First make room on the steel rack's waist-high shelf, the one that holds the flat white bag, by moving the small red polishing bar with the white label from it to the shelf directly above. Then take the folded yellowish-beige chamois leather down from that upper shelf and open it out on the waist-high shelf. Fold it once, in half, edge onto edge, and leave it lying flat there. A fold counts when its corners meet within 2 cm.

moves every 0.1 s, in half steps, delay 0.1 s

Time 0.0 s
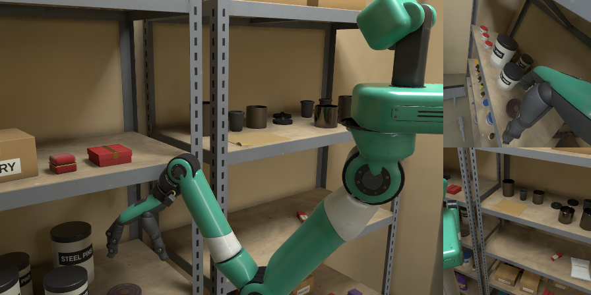C514 R443636501500600500401500515120t521486652i530630654m506630655

hold
R511506495503506501500t500506501i500494501m500494500
R529516489506516501500t500511501i500489501m500488500
R548524482508526502500t500511501i500488501m500488500
R562530478511532503500t500512500i500489500m500488500
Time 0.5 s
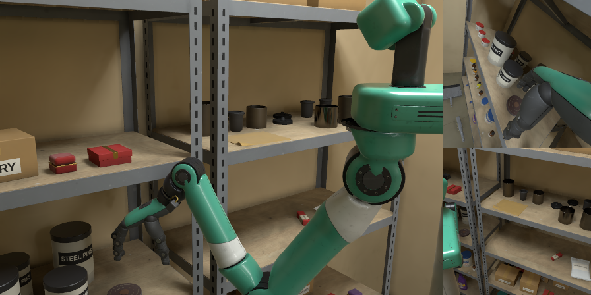C514 R448638500499600503403499523107t521495653i530621655m506622654

R570532476511534503500t500512500i500489500m500488500
R572532476511536503500t500512500i500490500m500488500
R574532480511536503500t500512500i500489500m500488500
R574532482512536500500t500503500i500499500m500499500
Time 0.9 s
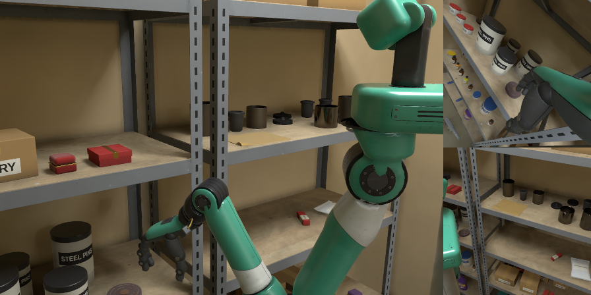C514 R465646495498599512414492551076t521510653i530606655m506606655

R574530487512536500500t500511500i500494500m500497500
R575530491510536501500t500502500i500497500m500496500
R575528500510538501500t500503500m500495500
R571526508510538501500t500504500i500497500m500498500
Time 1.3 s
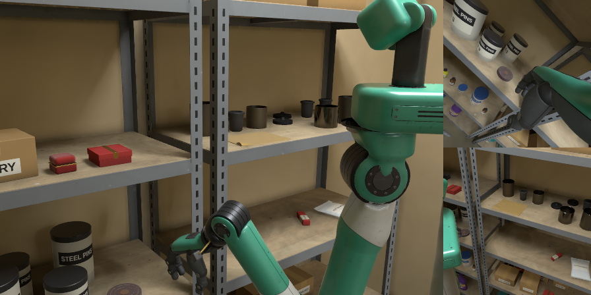C514 R482652494501598520432486572065t521516653i530601655m506601655

R567526517509536499500t501514499i500492499m500496499
R566524527509536499500t500502500i500498500m500498500
R564522535507538500500t500495500i500502500m500500501
R563520541508538502500m500502500
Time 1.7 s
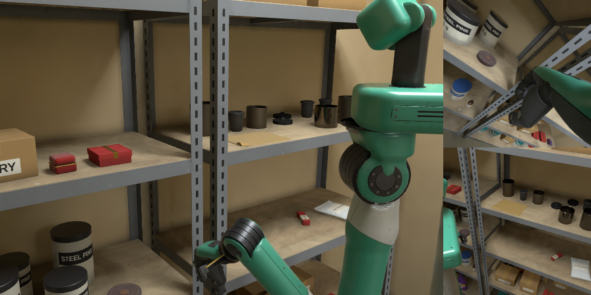C514 R495657498505597525451481585055t522523653i530597655m506599654

R563518548508538502500m500501500
R564516554507538503500
R563514560504538502500
R562510563504538502500
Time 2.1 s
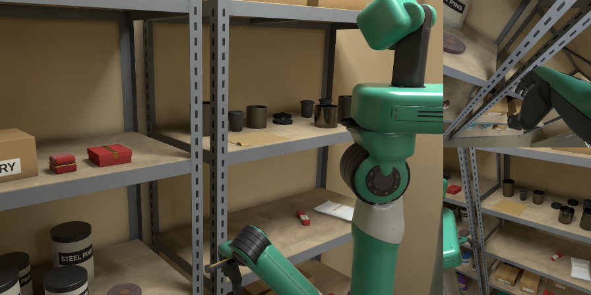C514 R511661511510596527482475595064t522516653i530600655m506600655

R563506567505538504500
R565504575503538505500
R567502581501536506500
R569500584503534508500
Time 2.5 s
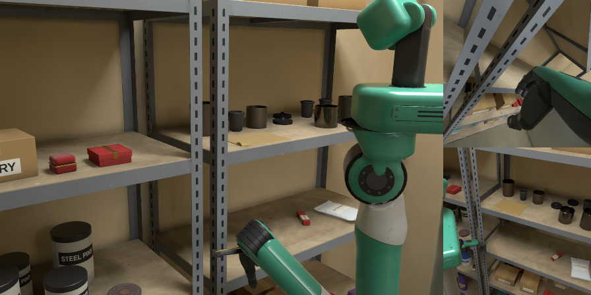C514 R526662527513596524510474596064t522516653i530600655m506600655

R572500585505532511500
R572500585506530513500
R573500584506530513500
R573500584507528512500
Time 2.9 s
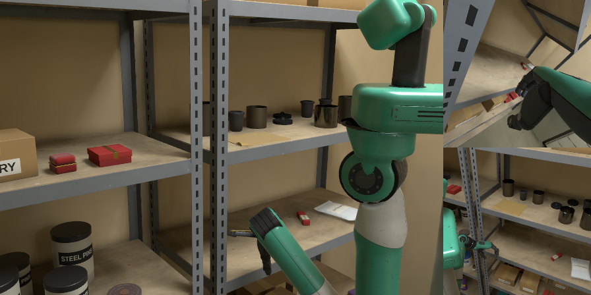C514 R541662546509597523535475590064t522516653i530600655m506600655

R571500588508526514500
R566500591508526514500
R561502594507528512500
R554502598508528509500
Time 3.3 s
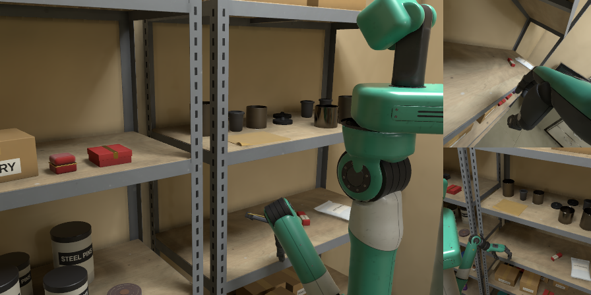C514 R556662565504597526555476580064t522516653i530600655m506600655

R546502601507528507500
R541502604505528508500
R538502606504528507500
R534502608503528505500
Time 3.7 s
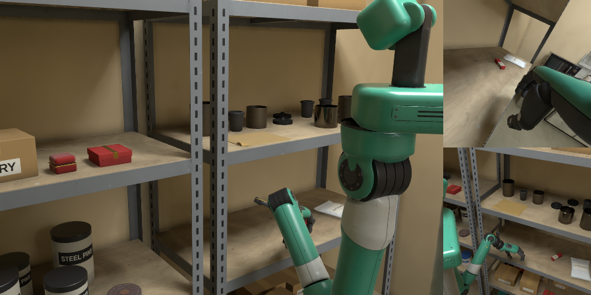C514 R565663588503596528572478566064t522516653i530600655m506600655

R531500608503528505500
R531500608503528505500
R530500609503526505500
R527500612503526505500
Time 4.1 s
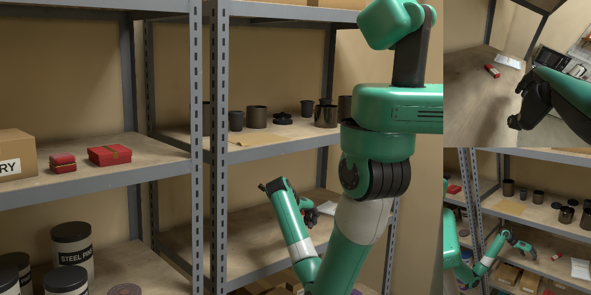C514 R572663611505596527585481550064t522516653i530600655m506600655

R526498611501528506500
R526496611501528506500
R528494610501526506500
R526494611501526506500
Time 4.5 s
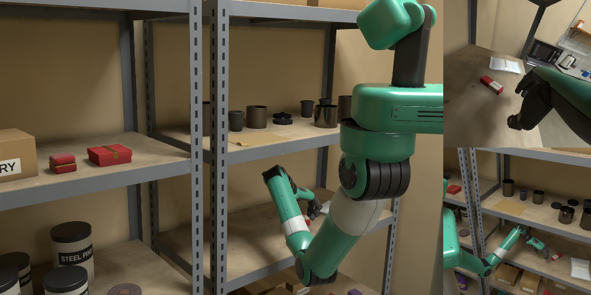C514 R578663635506596526594485531064t522516653i530600655m506600655

R527494608501526506500
R525492605501524506500
R525490593501522506500
R519488573501518506500
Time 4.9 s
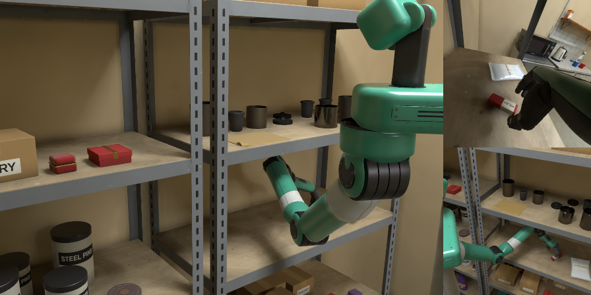C514 R584662657507597524599490512064t522516653i530600655m506600655

R514490545503512505500
R507494522
hold
hold
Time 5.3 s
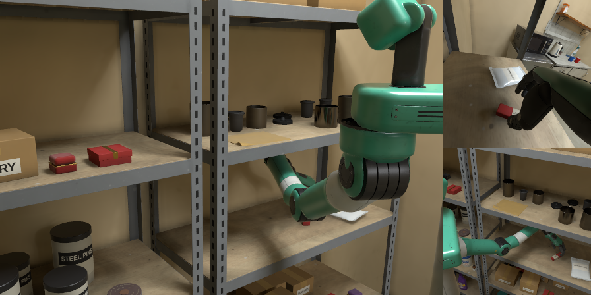C514 R586661663506597525599492507064t522516653i530600655m506600655

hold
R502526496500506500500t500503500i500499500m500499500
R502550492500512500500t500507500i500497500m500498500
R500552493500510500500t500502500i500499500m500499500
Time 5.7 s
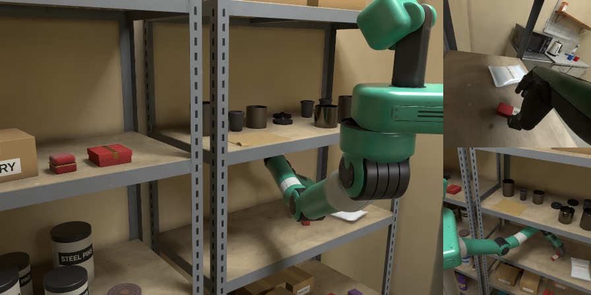C514 R586667662508597525600492502061t522518653i530599655m506599655

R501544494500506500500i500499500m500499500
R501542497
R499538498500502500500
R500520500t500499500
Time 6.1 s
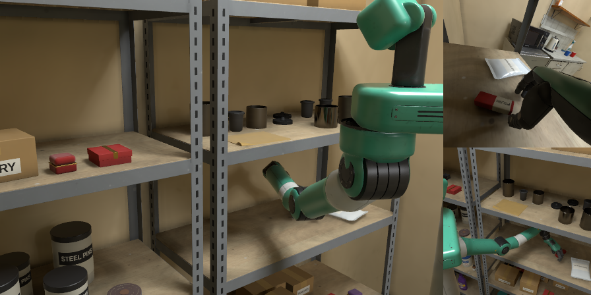C514 R586675662508597524600492500060t521519653i530599655m506599655

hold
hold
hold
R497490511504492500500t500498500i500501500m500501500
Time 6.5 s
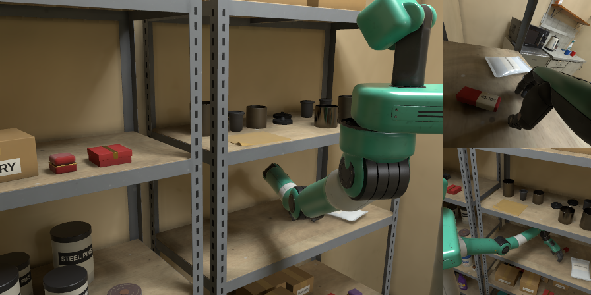C514 R586677662508597524600492499061t521518653i530599655m506598655

R494478525510482501500
R492472536513478502500
R490472541515476502500
R490482544515474502500
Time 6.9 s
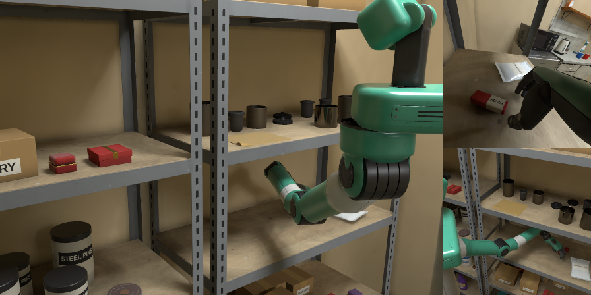C514 R584672668504595532599492512063t521517653i530599655m506599655

R489496547514474503500
R491506546512478504500
R494514539511482503500
R495526529
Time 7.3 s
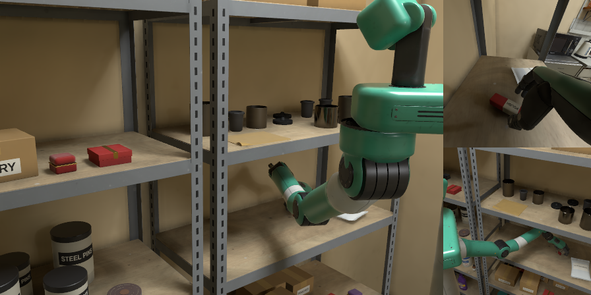C514 R582672679494591541595492530063t521517653i530599655m506599655

R494534518503496501500
R497522507
hold
R500500500
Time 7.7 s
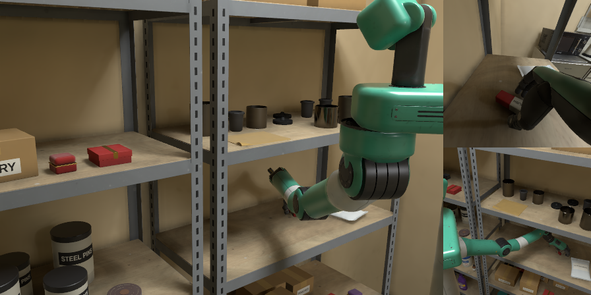C514 R581677682493590542595492532063t521516653i530599655m506599655

hold
Rt500503500i500497500m500497500
Rt500509500i500491500m500491500
Rt500512500i500488500m500488500
Rt500511500i500487500m500488500
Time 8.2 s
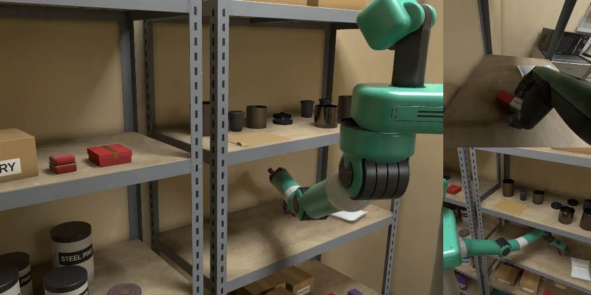C514 R581677682494590542595492531048t521523653i530592655m506592655

Rt500510500i500487500m500488500
Rt500509500i500494500m500493500
Rt500508500i500499500m500495500
Rt500503499i500494499m500499500
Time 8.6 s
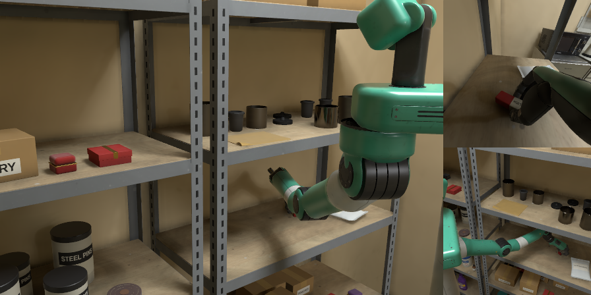C514 R581677682494590542595492531031t521532654i530584655m506582655

Rt501511496i500486496m500497498
Rt502520493i500479493m500494497
Rt503523493i499480494m500494498
Rt504525493i499480494m500494498
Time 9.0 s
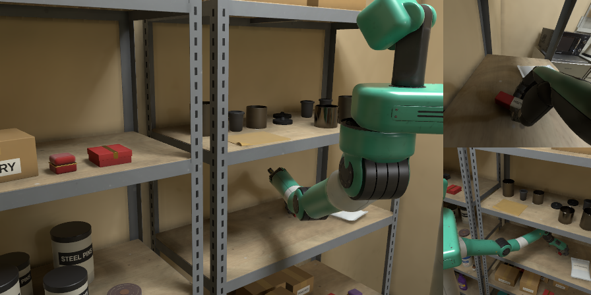C514 R581677682493590542595492531027t520533652i530581655m506579653

hold
Rt504522494i500482495m500496499
Rt503517496i499485496m500498500
R502496499
R506474487t504519495i499484495m500497499
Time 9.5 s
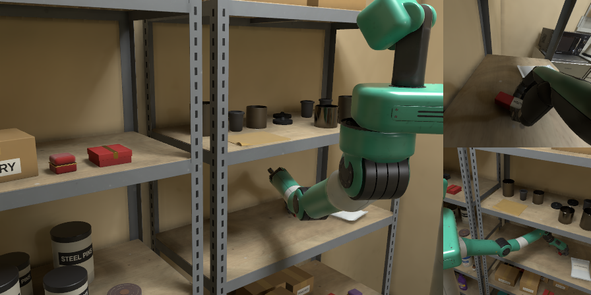C514 R581677682493590542595492531028t520533653i530581655m506579654

R514452473503498501500t504516496i500486496m500497499
R522448460506490501500t505518496i500485496
R530458450507484500500t505520495i499483495m500496499
R537460442509482499500t505522494i499482494
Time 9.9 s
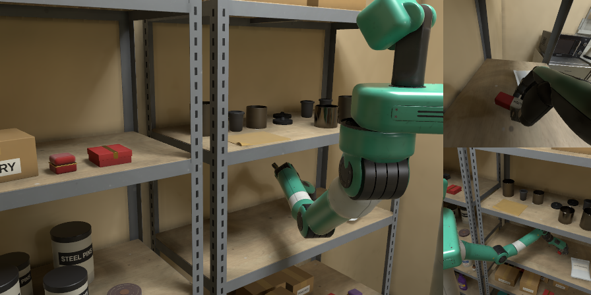C514 R585667673490589545592491537028t520533653i530581655m506579654

R544456430512478500500
R551452419513474499500t505521494
R551450412513472499500i500483495
R548448411514472500500
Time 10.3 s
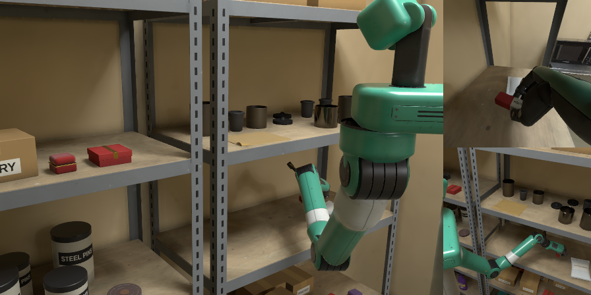C514 R594658659484585550585487551027t520533653i530581655m506579654

R549446413514472500500
R546442415513474499500
R543438417513474499500
R542434420512476500500t505520495
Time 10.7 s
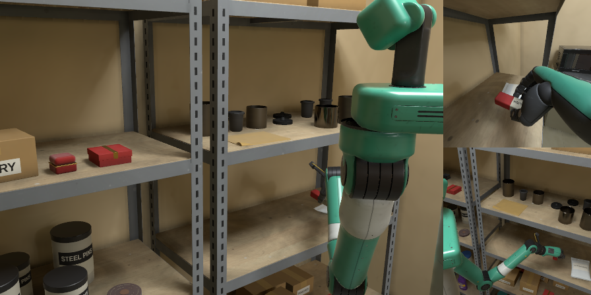C514 R603646640474580554573480565027t520533653i530581655m506579654

R540428424509476499500
R533422428506476499500
R531416432504478500500
R530412434504478500500
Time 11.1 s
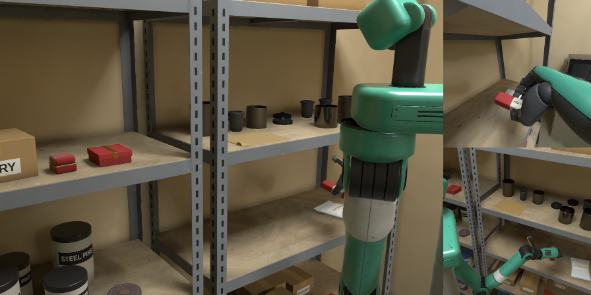C514 R611630623465577554561475575027t521533653i530581655m506579654

R526410436504478500500
R525408438503478498500
R522406441502478496500
R518404446502478496500
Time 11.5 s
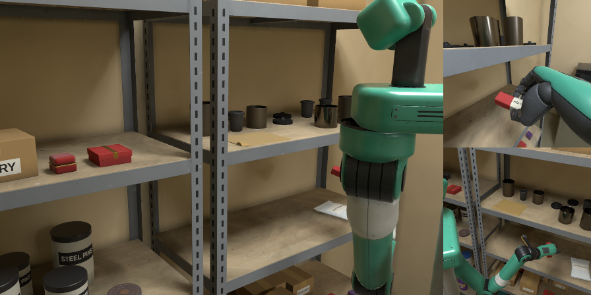C514 R616608607457575550546470584027t521533653i530581655m506579654

R512400450503478498500t505519495i499484495m500497499
R506396456502476496500
R496392467501476494500
R483392480501476494500
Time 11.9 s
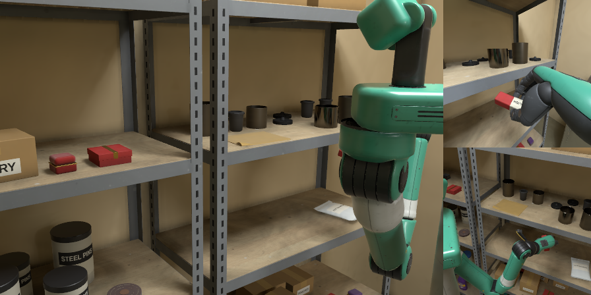C514 R617586598452576544530467590027t521533653i530581655m505579654

R467394497501476494500
R455402514501474494500
R437420532500476493500
R425438546499478494500
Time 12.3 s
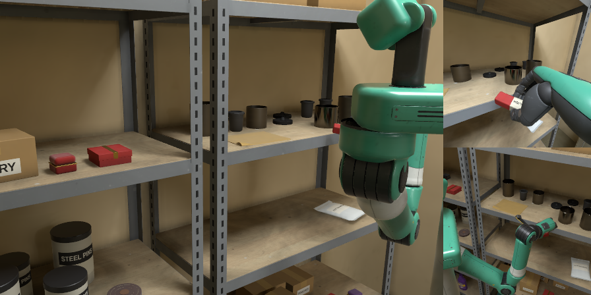C514 R607566600449579535511466593027t521533653i530581655m505579654

R418456561499478494500
R416472566497480492500
R414486570497484492500
R415496572497486492500
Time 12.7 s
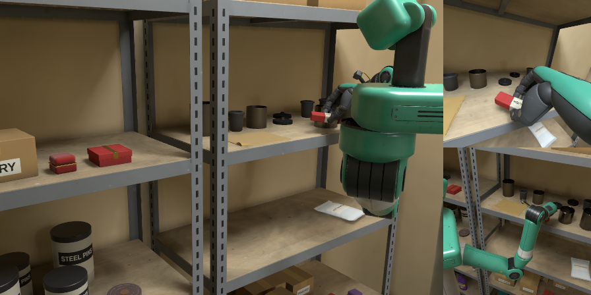C514 R591559612449582525496468595027t521533653i530581655m505579654

R415504572496486493500
R420508568496488493500
R436510556497492495500
R457510541500494496500
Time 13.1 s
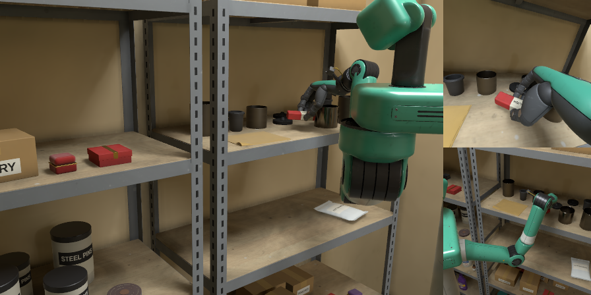C514 R571561627452586515483474595027t521533653i530581655m505579654

R480506522501498497500
hold
hold
R500500500
